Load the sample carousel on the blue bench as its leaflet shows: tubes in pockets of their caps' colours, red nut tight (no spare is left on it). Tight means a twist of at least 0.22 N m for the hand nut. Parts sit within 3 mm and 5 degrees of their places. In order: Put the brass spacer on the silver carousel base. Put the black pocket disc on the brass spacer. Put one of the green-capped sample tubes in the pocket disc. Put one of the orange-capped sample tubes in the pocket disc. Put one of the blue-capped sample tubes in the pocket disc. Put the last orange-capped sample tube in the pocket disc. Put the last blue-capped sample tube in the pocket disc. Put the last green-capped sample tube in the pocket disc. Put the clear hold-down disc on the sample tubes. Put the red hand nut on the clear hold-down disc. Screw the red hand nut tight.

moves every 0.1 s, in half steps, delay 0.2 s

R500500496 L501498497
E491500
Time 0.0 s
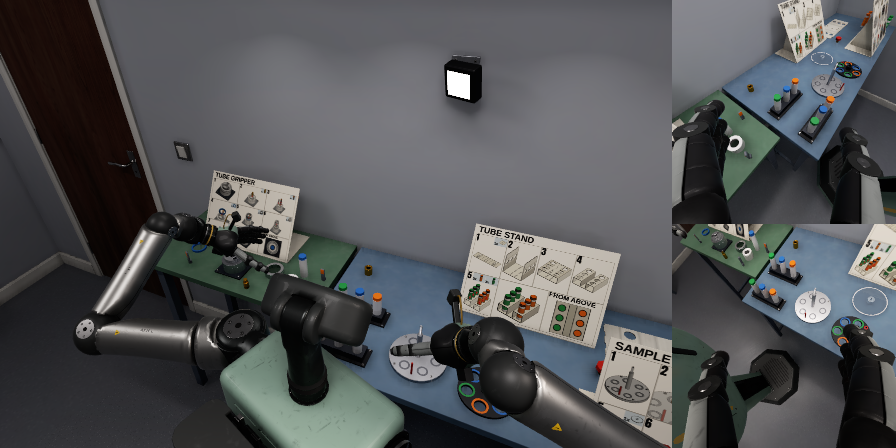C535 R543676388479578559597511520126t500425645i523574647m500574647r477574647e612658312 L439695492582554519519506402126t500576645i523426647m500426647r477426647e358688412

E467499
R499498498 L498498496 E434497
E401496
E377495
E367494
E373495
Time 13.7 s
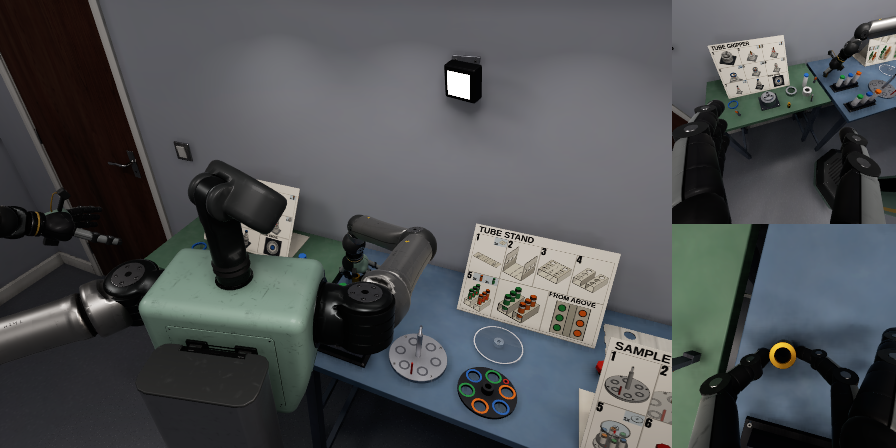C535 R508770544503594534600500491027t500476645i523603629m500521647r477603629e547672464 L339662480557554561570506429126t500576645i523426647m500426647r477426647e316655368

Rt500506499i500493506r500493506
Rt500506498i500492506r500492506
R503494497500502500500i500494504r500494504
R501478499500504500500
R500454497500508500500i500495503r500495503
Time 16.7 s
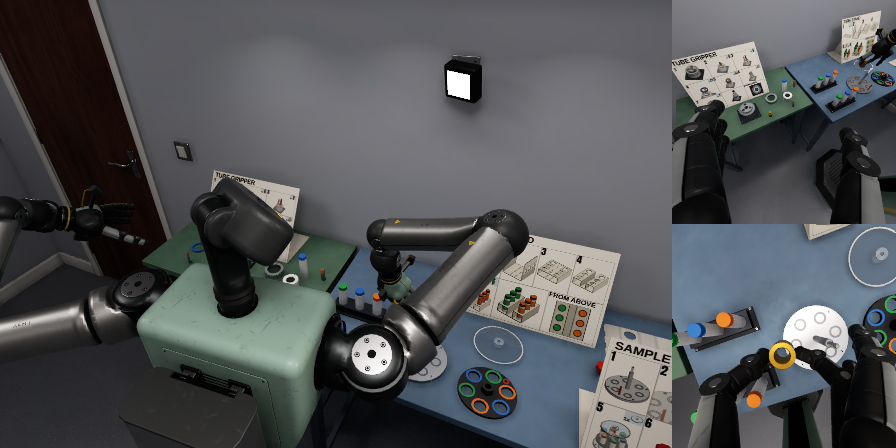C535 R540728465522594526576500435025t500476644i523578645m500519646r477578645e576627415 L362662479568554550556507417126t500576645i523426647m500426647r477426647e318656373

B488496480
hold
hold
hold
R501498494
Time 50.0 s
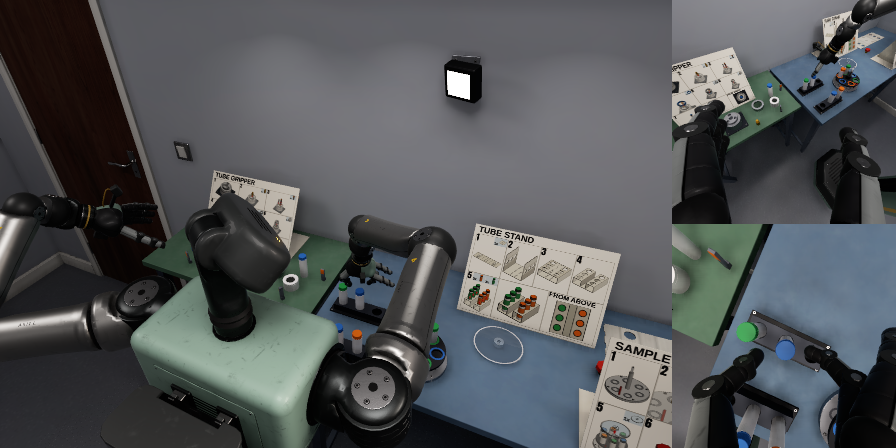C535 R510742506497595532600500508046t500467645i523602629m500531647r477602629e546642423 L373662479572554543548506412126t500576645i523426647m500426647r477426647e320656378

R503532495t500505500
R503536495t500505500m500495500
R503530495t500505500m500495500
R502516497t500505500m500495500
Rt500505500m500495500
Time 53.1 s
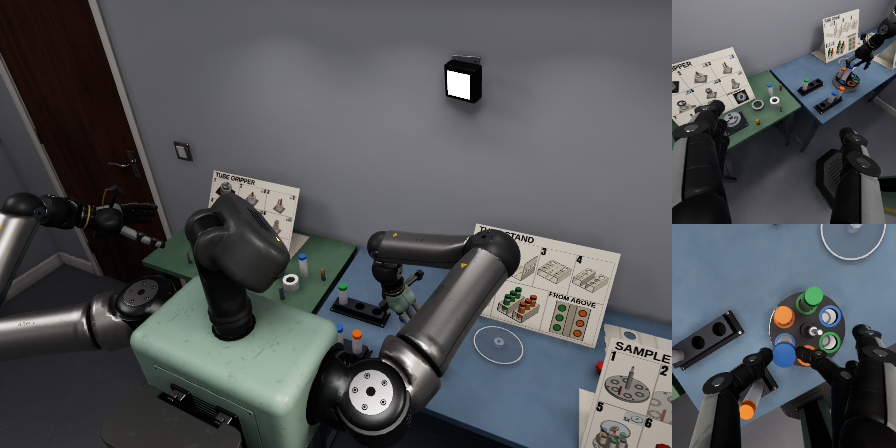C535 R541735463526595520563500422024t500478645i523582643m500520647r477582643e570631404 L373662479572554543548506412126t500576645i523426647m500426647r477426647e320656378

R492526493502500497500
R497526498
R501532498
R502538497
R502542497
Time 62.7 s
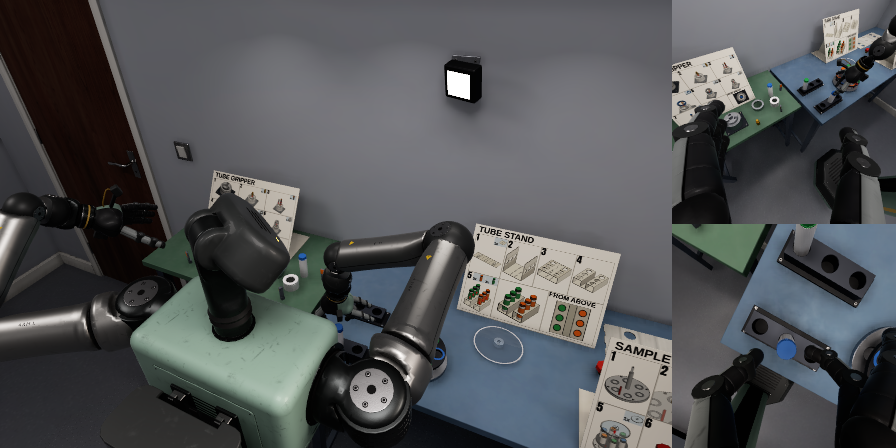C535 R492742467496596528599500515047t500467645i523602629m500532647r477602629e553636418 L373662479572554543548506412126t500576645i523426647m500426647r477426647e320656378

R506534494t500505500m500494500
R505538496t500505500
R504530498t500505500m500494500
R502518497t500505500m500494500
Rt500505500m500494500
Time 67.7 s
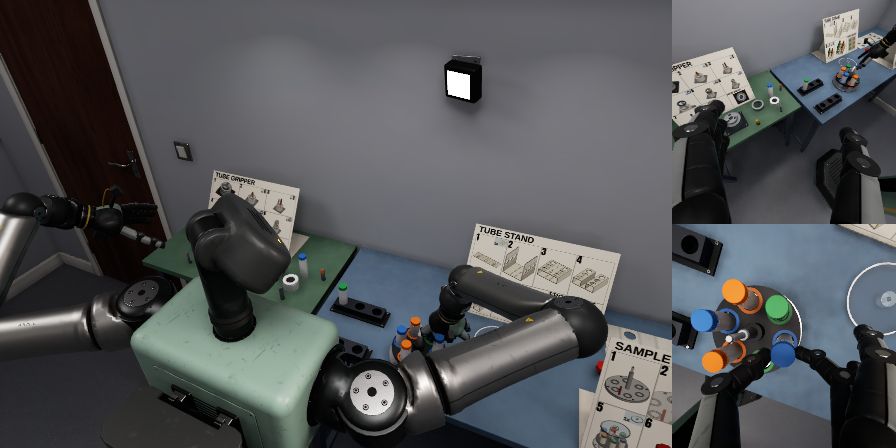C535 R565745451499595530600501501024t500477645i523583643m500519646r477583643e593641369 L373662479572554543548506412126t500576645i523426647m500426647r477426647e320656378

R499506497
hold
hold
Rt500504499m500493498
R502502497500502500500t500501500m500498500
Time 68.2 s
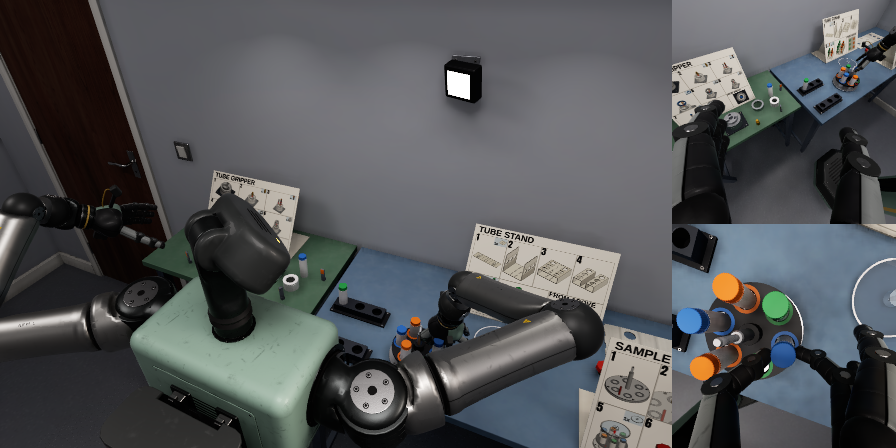C535 R564749451499595530600501501024t500478645i523583643m500519646r477583643e593643370 L373662479572554543548506412126t500576645i523426647m500426647r477426647e320656378

Rt500499500m500501500
R500500496
R499498497t500499500
R501490498t500499500m500501500
R501472498t500497500m500503500
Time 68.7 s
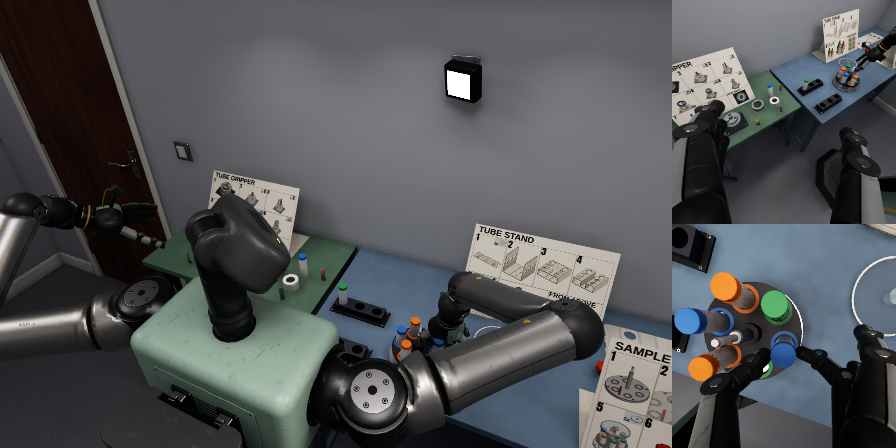C535 R565749451500595530600501500027t500476645i523583643m500521647r477583643e593644370 L373662479572554543548506412126t500576645i523426647m500426647r477426647e320656378

R499452497t500493500i500506496m500508500r500507496
R499426497t500491500i500512493m500510500r500512493e500464484
R498408499t500493500i500513492r500513492e497450480
R489406507502498501500t500496500i500511492m500504500r500511492
R473420519i500508493r500509493
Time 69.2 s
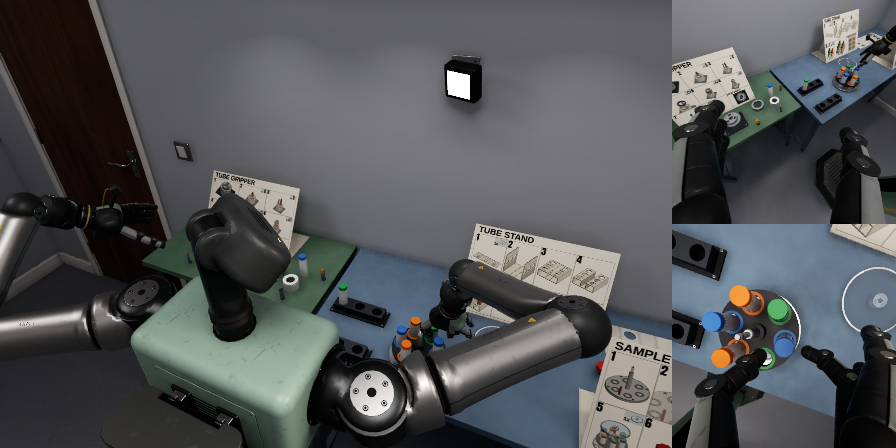C535 R565737451500595531600501500042t500469645i523591638m500529647r477591638e594639368 L373662479572554543548506412126t500576645i523426647m500426647r477426647e320656378

R451448541500498500500i500506495
R433474561500498500500
R421492570r500501499
R417496573500498500500e449486593
R417498570500496500500
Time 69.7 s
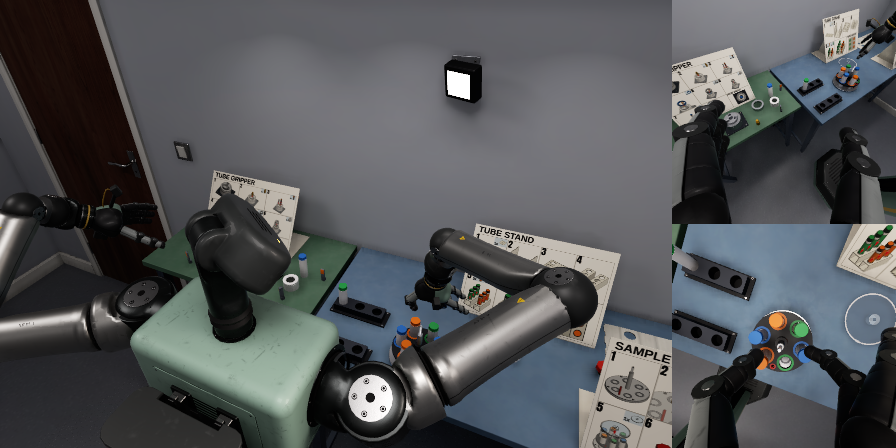C535 R553722461499595531600501501046t500467645i523602629m500531647r477602630e589630375 L373662479572554543548506412126t500576645i523426647m500426647r477426647e320656378

R419496569r500501499
R419496569502498501500
R418498571503498499500
R417498573503498499500
R418498571502498501500
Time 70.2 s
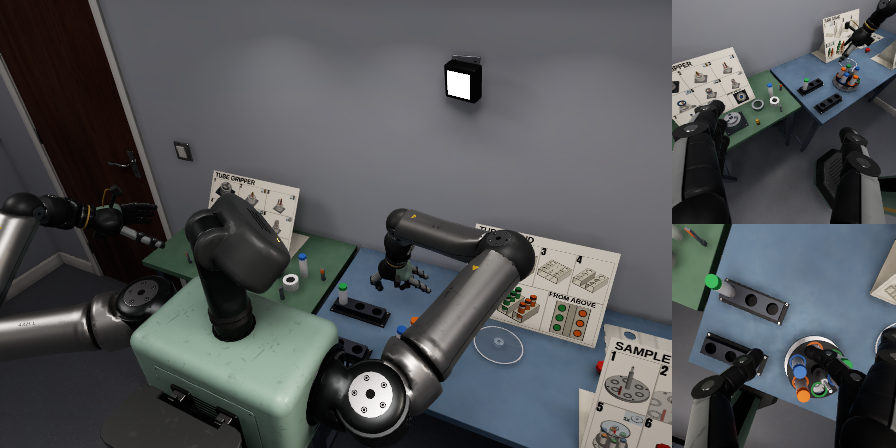C535 R531722481498595531600501504046t500467645i523602629m500531647r477603629e573628399 L373662479572554543548506412126t500576645i523426647m500426647r477426647e320656378

R419498569502498501500
R418496571503496499500
R420498567
R424500565504498500500
R438518552
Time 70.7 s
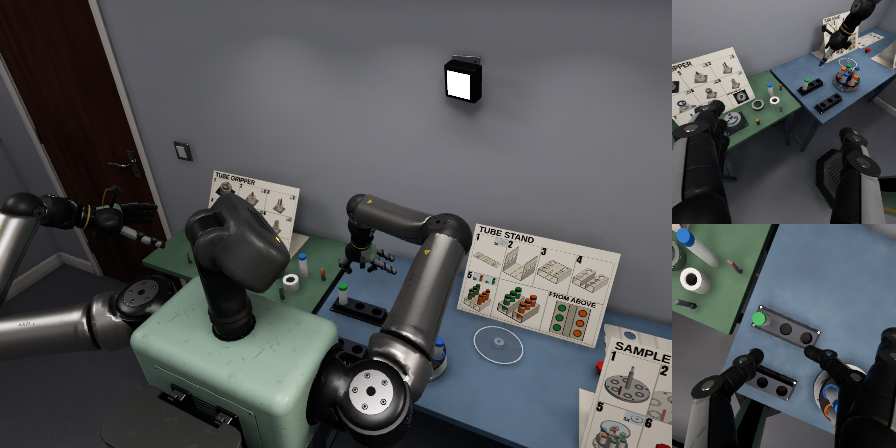C535 R508722502498595531600500506046t500467645i523602629m500531647r477603629e551631418 L373662479572554543548506412126t500576645i523426647m500426647r477426647e320656378

R459538536502498501500
R480562519
R497576505503498499500
R504568498
R502548497
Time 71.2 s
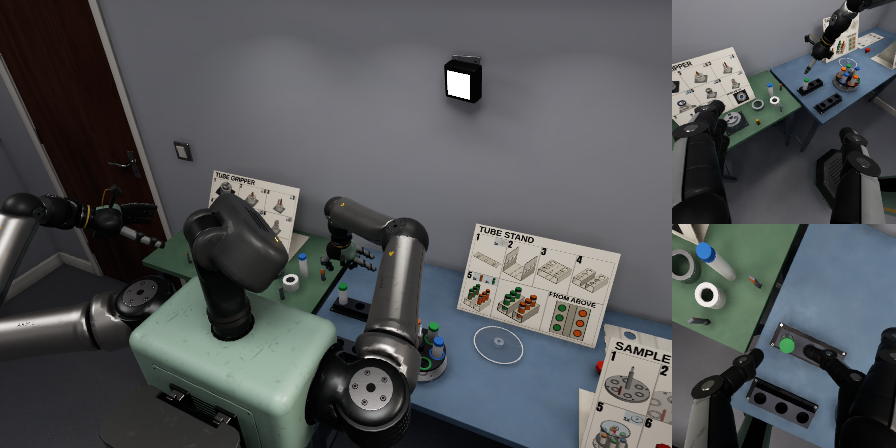C535 R495733513497595532600500508046t500467645i523602629m500531647r477603629e533639427 L372662479572554543548506412126t500576645i523426647m500426647r477426647e320656378

R500524496
hold
hold
hold
hold
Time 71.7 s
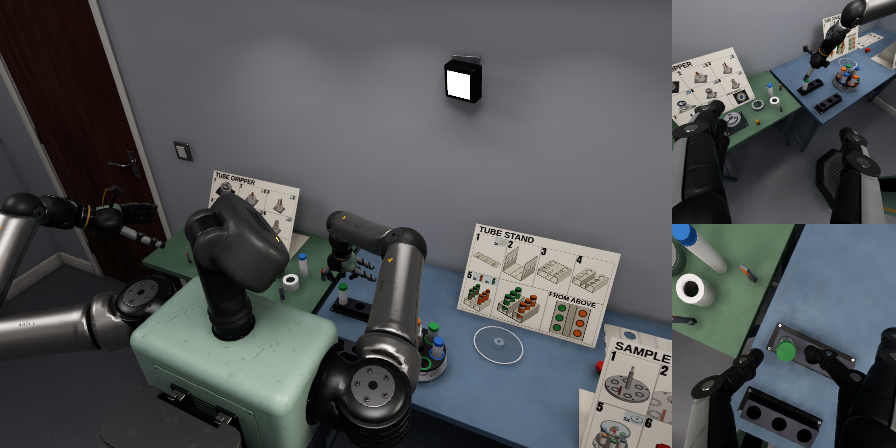C535 R495742512497594533600500508046t500467645i523602629m500531647r477603629e532646428 L373662479572554543548506412126t500576645i523426647m500426647r477426647e320656378

hold
R503516495t500503500m500496500
R504534493t500505500m500495500
R504538493m500495500
R503530495t500505500m500495500
R500516496t500505500m500495500
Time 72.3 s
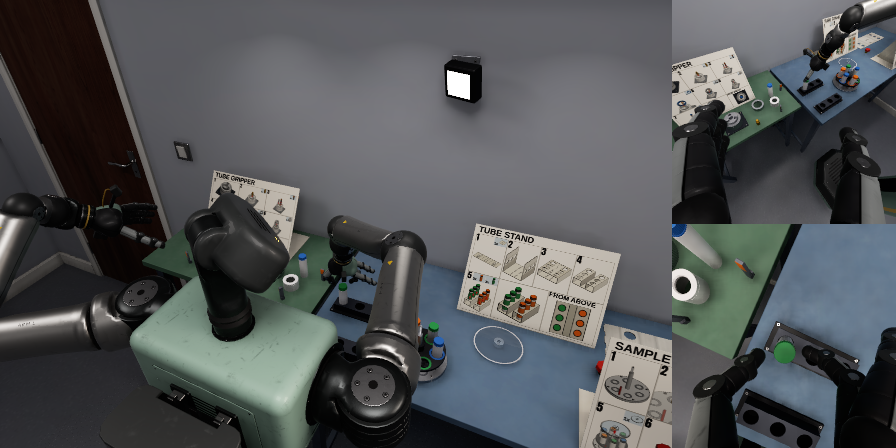C535 R496747512497594533600500508040t500470645i523602629m500528647r477603629e532648428 L373662479572554543548506412126t500576645i523426647m500426647r477426647e320656378

Rt500505500m500495500
Rt500505500m500495500
R502498497t500505500m500495500
Rt500505500m500495500
Rt500501500m500497499
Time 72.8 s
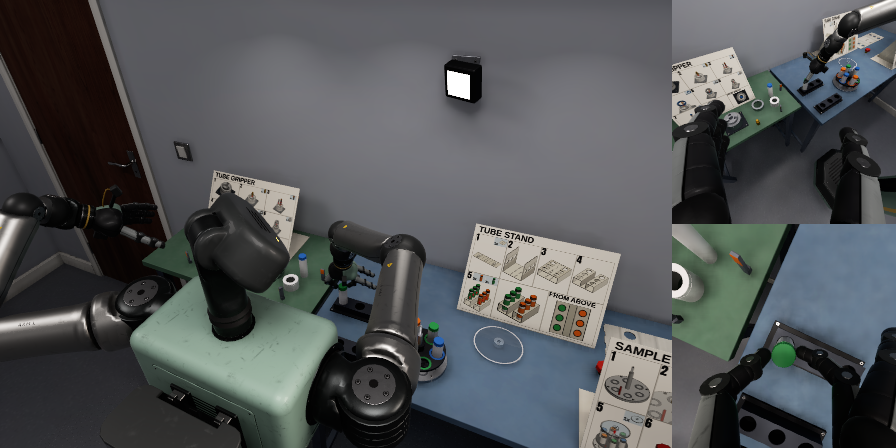C535 R496750512497594533600500508027t500476645i523602629m500521647r477603629e532650428 L373662479572554543548506412126t500576645i523426647m500426647r477426647e320656378

Rt500504498i500497503m500492497r500496503
R502494497t500505498i500494505m500491497r500494505
R502478497t500506498i500494505m500491497r500494505
R499454497i500494505r500494505
R499428497i500494505r500494505
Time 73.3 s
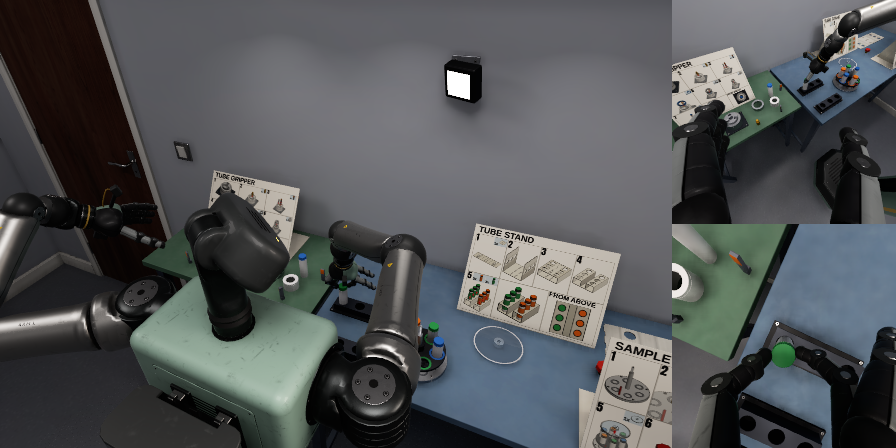C535 R496749512497594533600500508024t500477645i523598633m500520647r477599632e532650428 L373662479572554543548506412126t500576645i523426647m500426647r477426647e320656378

R500408496i500494505r500493505
R501396494i500497502r500493504
R501392494
R511394485i500501499r500495503
R523406472r500495503
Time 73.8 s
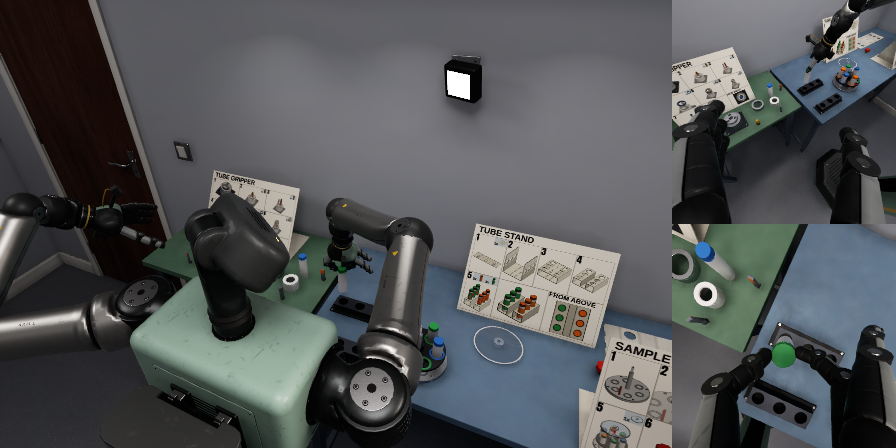C535 R496727512497594533600500508024t500477645i523590640m500519647r477588640e534638426 L373662479572554543548506412126t500576645i523426647m500426647r477426647e320656378

R542428450
R558456430
R567480418
R571494416
R571500416
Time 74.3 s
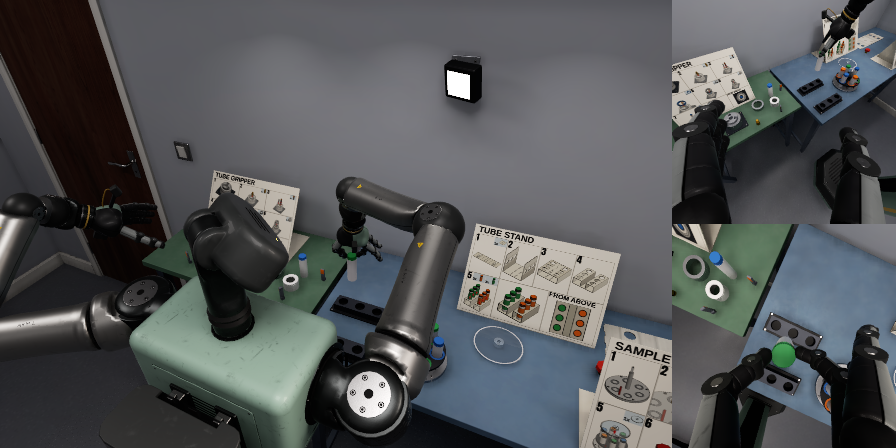C535 R506708500497594533600500508024t500477645i523587641m500519647r477583643e547624417 L373662479572554543548506412126t500576645i523426647m500426647r477426647e320656378

R571500416
R569500415e572492430
R570500413e566492425
R572498414
R573500412
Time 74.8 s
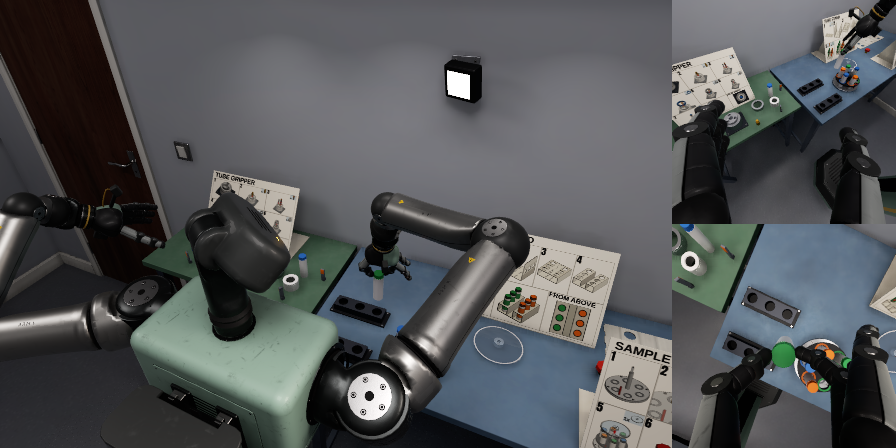C535 R525708478497594533600500508024t500477645i523587641m500519647r477583643e570621399 L373662479572554543548506412126t500576645i523426647m500426647r477426647e320656378

R571498416
R571502416
R570506418
R564516424
R550542441e526528439
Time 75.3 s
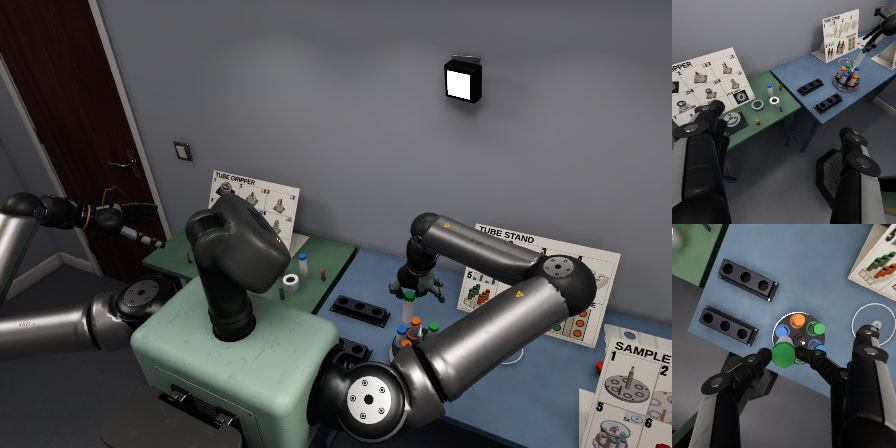C535 R544709455497594533600500508024t500477645i523587641m500519647r477583643e587623375 L373662479572554543548506412126t500576645i523426647m500426647r477426647e320656378

R534570460
R518588480498500499500
R507592492
R501576498
R499552497
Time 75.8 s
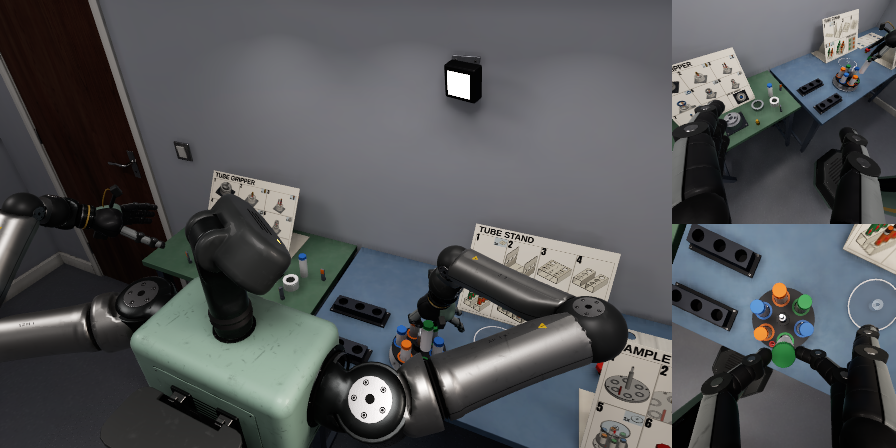C535 R554725444497595532600500508024t500477645i523587641m500519647r477583643e594633361 L373662479572554543548506412126t500576645i523426647m500426647r477426647e320656378

R500524496
hold
R499498497
hold
hold
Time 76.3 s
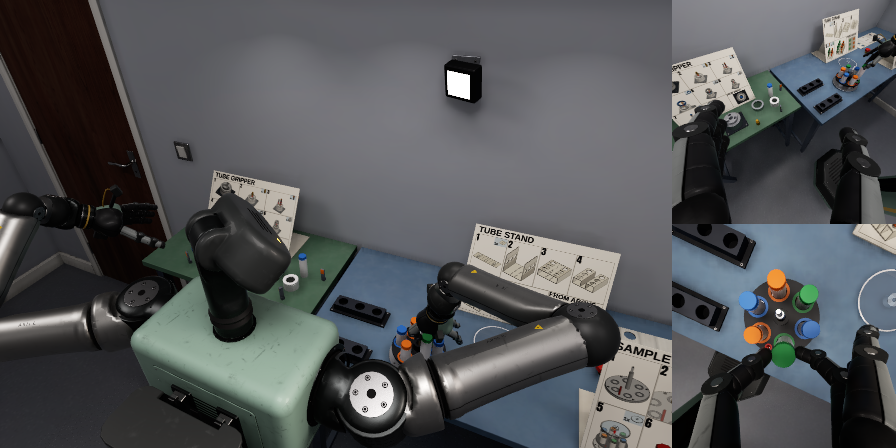C535 R554735444497595532600500508024t500477645i523587641m500519647r477583643e595639363 L373662479572554543548506412126t500576645i523426647m500426647r477426647e320656378

hold
hold
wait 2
R498508492503500499500
R497520489505500498500
R498526487
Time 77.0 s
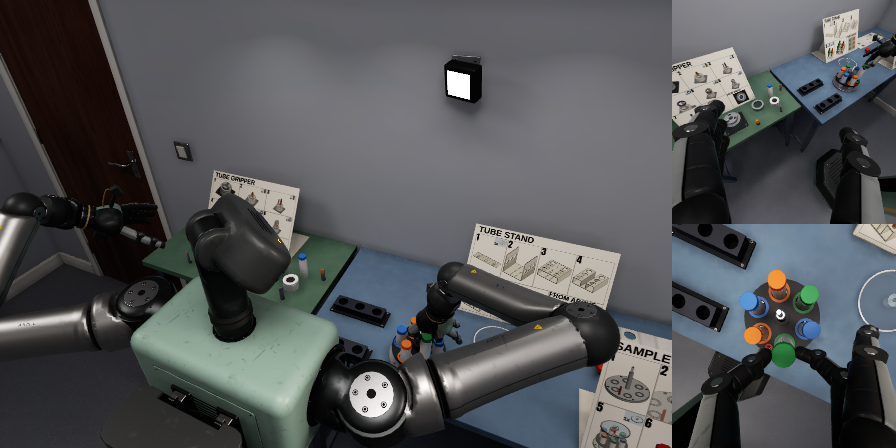C535 R554735444497595532600500508024t500477645i523587641m500519647r477583643e595639364 L373662479572554543548506412126t500576645i523426647m500426647r477426647e320656378

R500528491
R500532496e499510511
R501538498
R500540500
R501538498
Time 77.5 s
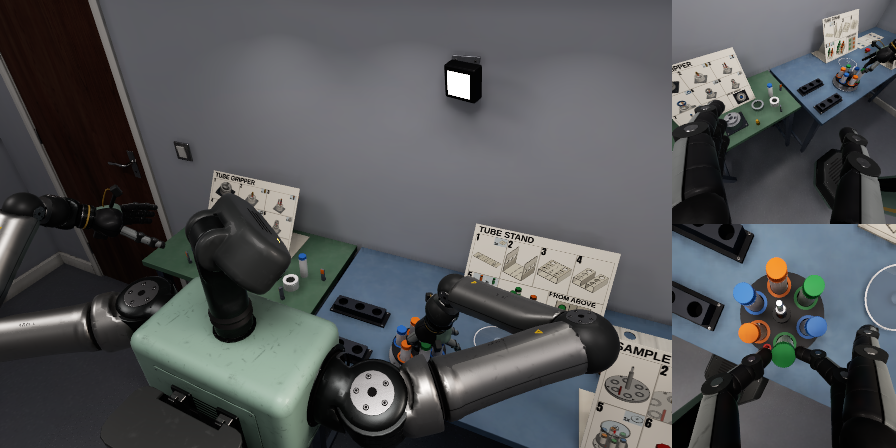C535 R553742442498594534600499508024t500477645i523587641m500519647r477583643e595642363 L373662479572554543548506412126t500576645i523426647m500426647r477426647e320656378

R500522496
hold
R500502496
hold
Rt500504499i500503498m500494499
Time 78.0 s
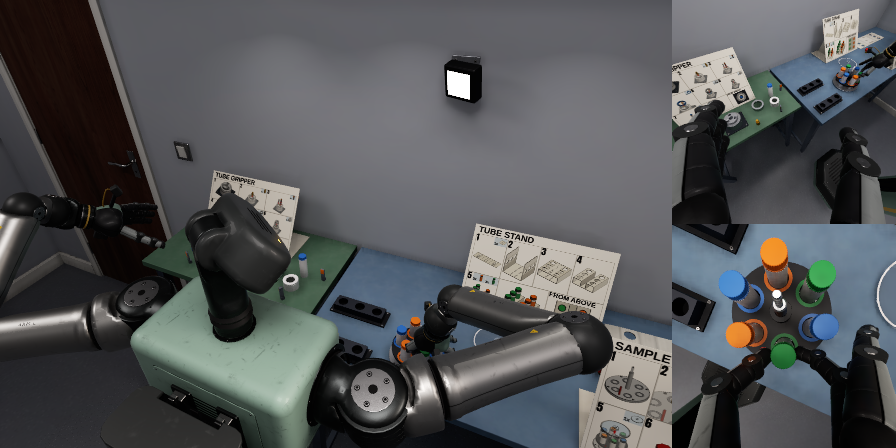C535 R553749443498594535600499508023t500478644i523587641m500519646r477583643e595646365 L373662479572554543548506412126t500576645i523426647m500426647r477426647e320656378

R502502497500502500500t500501500i500501499m500498500
R502500497499504502500t500499500i500501500m500499500
Rm500500499
Rt500499500
R499496497t500499500i500501500m500501500
R499490497t500497500i500501499m500503500r500501499
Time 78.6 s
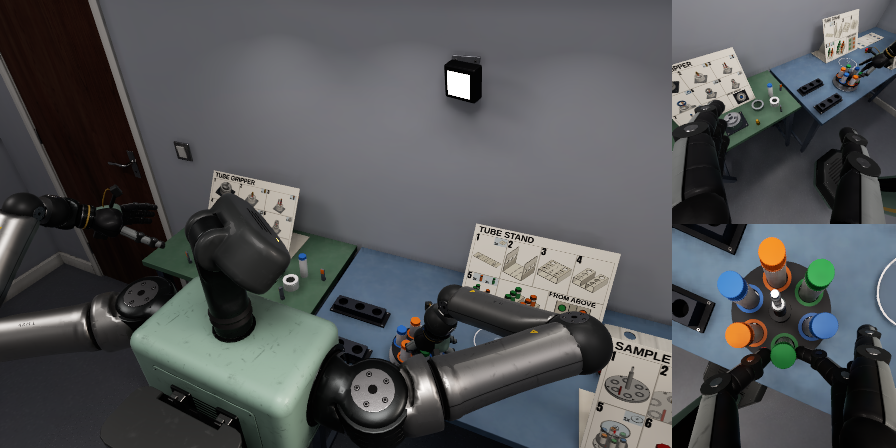C535 R553749443498594535600500506026t500476645i523587642m500520646r477583643e595646365 L373662479572554543548506412126t500576645i523426647m500426647r477426647e320656378

R499474497t500493500i500505497m500508501r500507496
R499456497t500490500i500506496m500511500r500512492
R501440498500508500500t500491500i500512491m500510500r500513492
R509432500500516500500i500509493r500511492
R526448508497518501500i500505496r500508494
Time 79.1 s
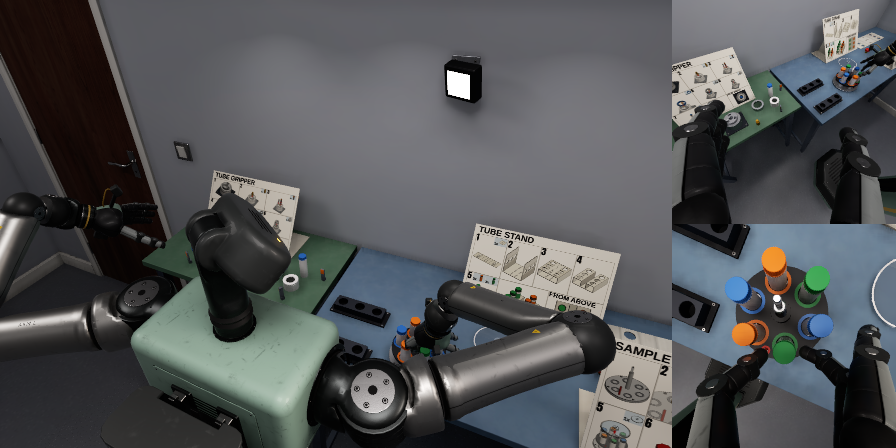C535 R553744443498594534600500507039t500471645i523589640m500527647r477589639e595644364 L373662479572554543548506412126t500576645i523426647m500426647r477426647e320656378

R548474516497520501500i500504497r500504496e496482502
R573490525498522499500e499492502
R591496531498524499500i500504497r500504497e499496502
R600500531500528500500i500504496r500502498e498502508
R601498532500528500500i500504496r500504497e498504512
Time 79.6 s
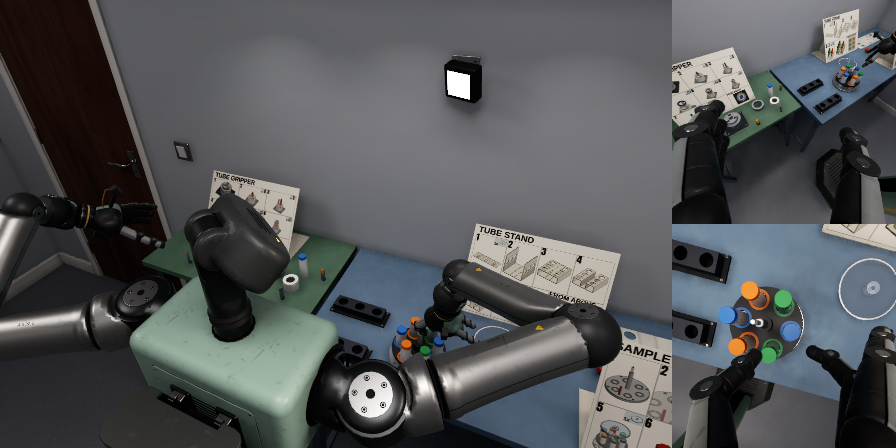C535 R563734446504594533599500489051t500465645i523597634m500533646r477599632e595638363 L373662479572554543548506412126t500576645i523426647m500426647r477426647e320656378

R600498531500528500500r500502498e496504519
R599498533501528498500e494502522
R600496534502528497500e492502530
R599498533502528497500i500504497r500503498
R591506531504528498500
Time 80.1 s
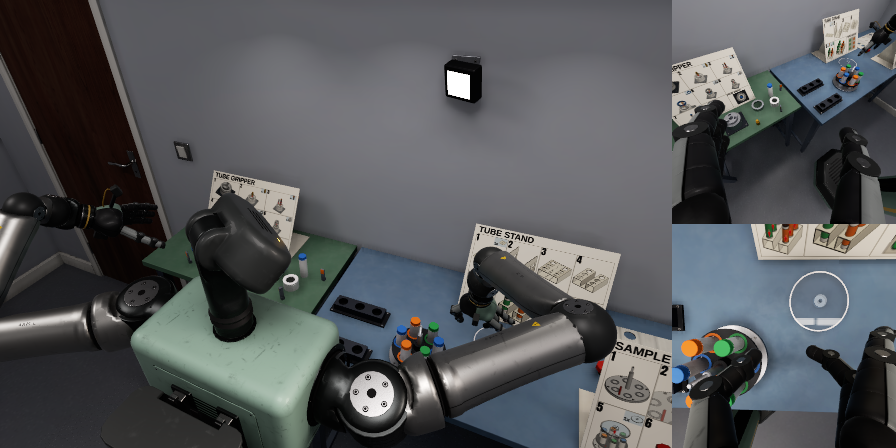C535 R590734456512595530593500464051t500465645i523597634m500534646r477601631e594639366 L373662479572554543548506412126t500576645i523426647m500426647r477426647e320656378

R584518527504528498500r500502498
R561542518504528498500i500504496
R537566512505528498500
R516582504504526498500i500504497
R504584500504522498500i500502498
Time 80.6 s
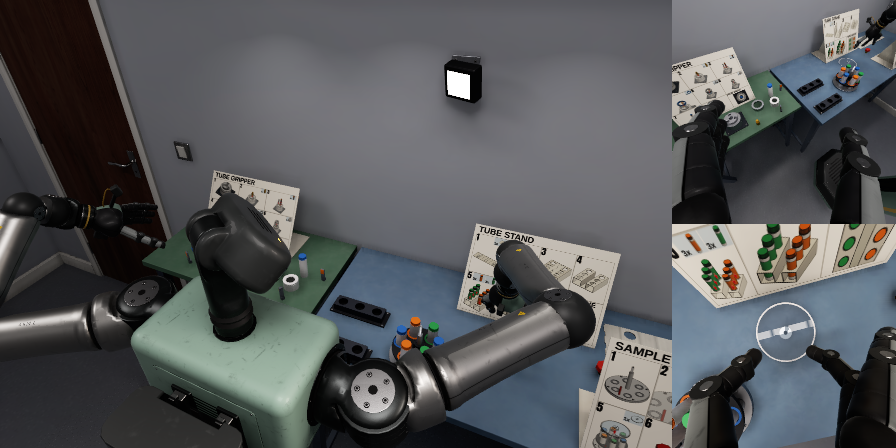C535 R613739465521594528581500441051t500465645i523600632m500534646r477603629e591643376 L373662479572554543548506412126t500576645i523426647m500426647r477426647e320656378

R498568499504514498500i500503497
R499546497
R498522496
R500506496
hold
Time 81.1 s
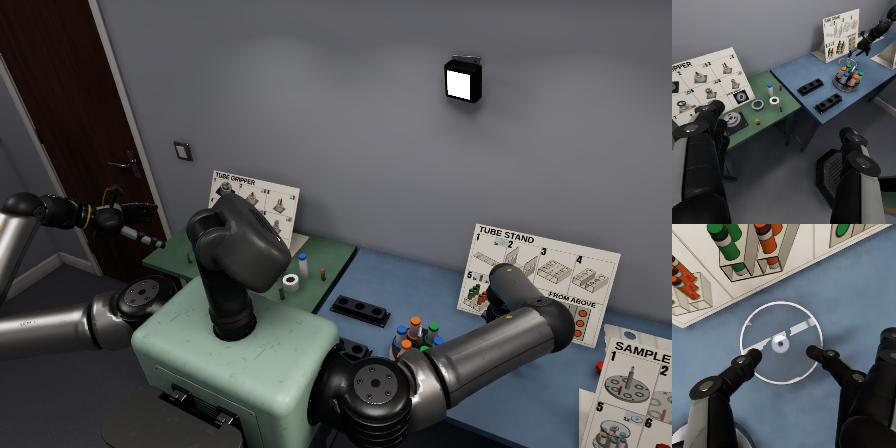C535 R616758466526593526570500428051t500465645i523602629m500534646r477603629e590654382 L373662479572554543548506412126t500576645i523426647m500426647r477426647e320656378

hold
R500518504t500502500m500499500
R499536511t500505500m500495500
R497542510
R498538508t500505500m500495500
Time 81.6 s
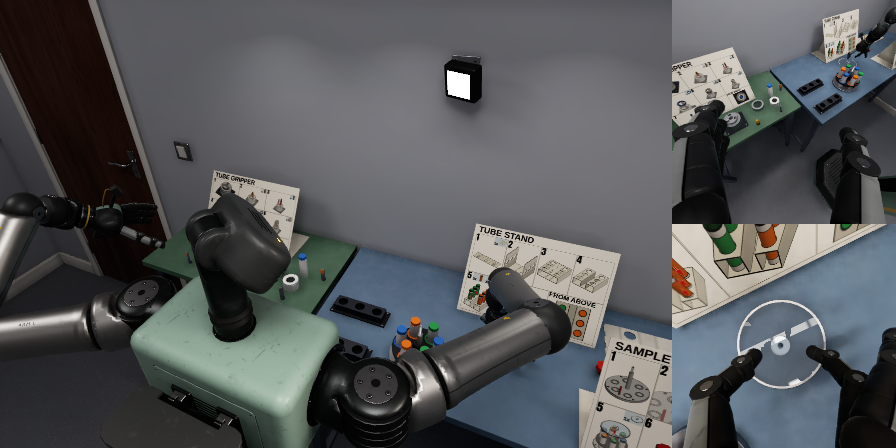C535 R615762466526593526570500429050t500466645i523603629m500533646r477603629e589655382 L373662479572554543548506412126t500576645i523426647m500426647r477426647e320656378

R501534503t500505500m500495500
R500528500t500505500m500495500
R499514497t500505500m500495500
Rt500505500m500495500
Rt500505500m500495500
